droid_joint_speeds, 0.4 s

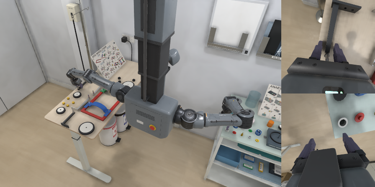R joints 102 68 -120 101 -71 1 121, 436 -440 865, 0 0 -100, 0 -100 0, 94. L joints -12 99 -54 39 -9 56 -87, 214 915 911, 33 4 -94, 11 -99 0, 38. Torso joints 386. Base. Camera -884 -430 2228, 65 38 -66, 50 -87 -1

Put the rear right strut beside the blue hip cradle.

[0.00, 0.00, 0.00, 0.00, 0.00, 0.00, 0.00, 0.00, -0.20, -0.04, 0.18, -0.05, 0.02, 0.00, 0.01, 1.00, 0.000, 0.000, 0.000, 0.000]
